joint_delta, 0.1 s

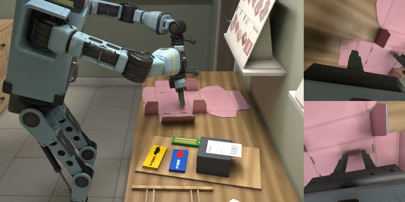R joints 86 13 -90 72 63 -75 63, 547 -48 34, 15 0 -99, 1 -100 0, 44. L joints 86 37 -79 77 82 -77 38, 560 218 88, 1 -19 -98, 0 -98 19, 0. Torso joints 471. Base. Camera 344 -1471 770, 4 89 -46, 100 -5 -1

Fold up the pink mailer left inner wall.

R485496511492550465480500 L483557478569455489527501 T501 B500500500
